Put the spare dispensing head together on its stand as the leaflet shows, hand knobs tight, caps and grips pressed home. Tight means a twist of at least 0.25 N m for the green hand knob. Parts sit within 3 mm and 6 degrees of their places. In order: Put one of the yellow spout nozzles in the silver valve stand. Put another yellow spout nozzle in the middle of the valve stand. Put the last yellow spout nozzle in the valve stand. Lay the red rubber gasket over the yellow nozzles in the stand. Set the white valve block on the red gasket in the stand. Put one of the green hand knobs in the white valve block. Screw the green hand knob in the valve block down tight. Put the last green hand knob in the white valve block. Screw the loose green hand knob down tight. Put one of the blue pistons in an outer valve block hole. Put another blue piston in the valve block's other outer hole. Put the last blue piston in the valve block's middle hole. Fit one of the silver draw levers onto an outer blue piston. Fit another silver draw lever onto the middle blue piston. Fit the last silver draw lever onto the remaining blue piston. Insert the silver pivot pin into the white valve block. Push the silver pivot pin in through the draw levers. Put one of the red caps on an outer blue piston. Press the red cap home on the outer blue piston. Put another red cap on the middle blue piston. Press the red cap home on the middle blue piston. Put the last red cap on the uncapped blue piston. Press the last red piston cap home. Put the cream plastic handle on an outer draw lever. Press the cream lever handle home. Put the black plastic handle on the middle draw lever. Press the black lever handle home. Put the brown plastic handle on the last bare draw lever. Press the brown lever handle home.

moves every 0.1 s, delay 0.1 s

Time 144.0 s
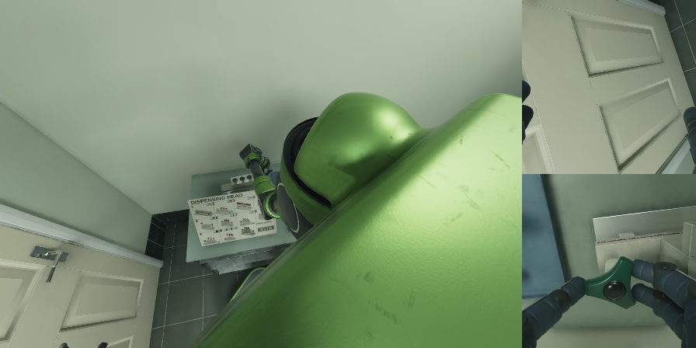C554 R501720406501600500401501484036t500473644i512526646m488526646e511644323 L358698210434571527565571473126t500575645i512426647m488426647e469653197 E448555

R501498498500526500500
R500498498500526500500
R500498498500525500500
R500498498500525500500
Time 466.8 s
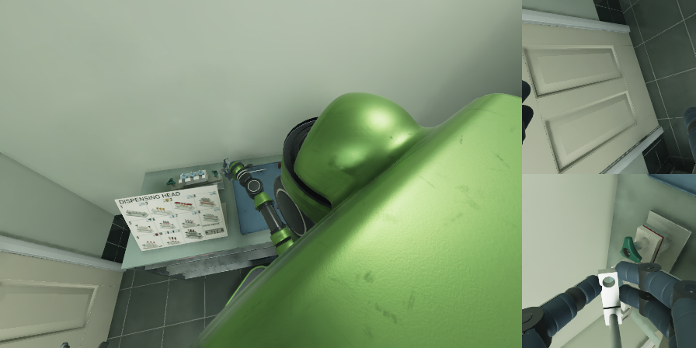C555 R455676381441559555528579445010t500486645i512514646m488514646e533656264 L356703210435571527565571472126t500575645i512426647m488426647e467657195 E448555

R488498502502494497500
R481498503503491495500
R475496504504487492500
R470495505505484490500
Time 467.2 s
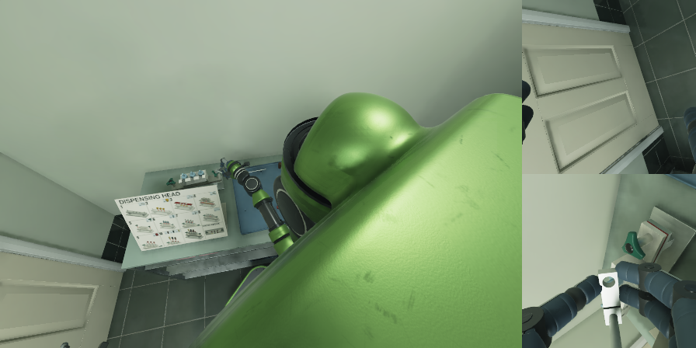C555 R450676382439560552536579451010t500486645i512514646m488514646e531657269 L356703210435571527565571472126t500575645i512426647m488426647e467657195 E448555

R468494505506482489500
R468494505506482488500
R470495505505482487500
R472496505504482486500
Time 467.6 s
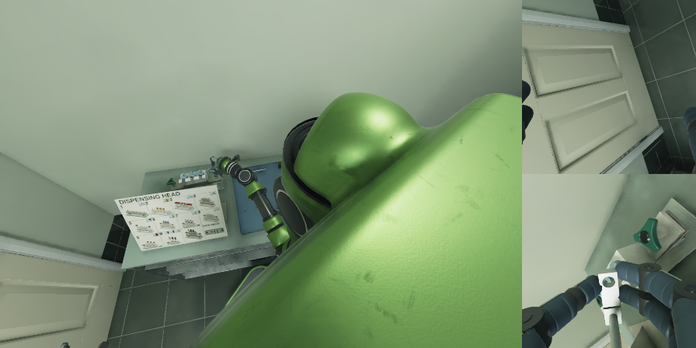C555 R439675384438565544555576465010t500486645i512514646m488514646e526658279 L356703210435571527565571472126t500575645i512426647m488426647e467657195 E448555

R473497505504483485500
R474498505504483484500
R473498504503484484500
R473498503503484483500
